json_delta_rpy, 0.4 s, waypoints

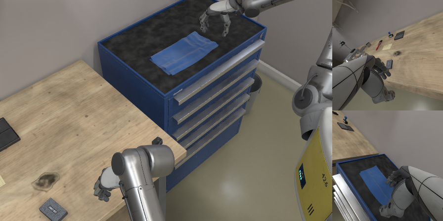R 363 -663 1133, 0 0 -100, 90 -43 0, 64, tips 12 11 133, 25 91 135, 7 91 135, -11 92 131. L 662 20 1073, 0 0 -100, -100 7 0, 42, tips 14 -22 134, 25 -80 135, 6 -80 135, -11 -81 131. Camera 518 481 1964, 2 -65 -76, -100 -4 1

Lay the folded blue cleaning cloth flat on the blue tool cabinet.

{"done": true}
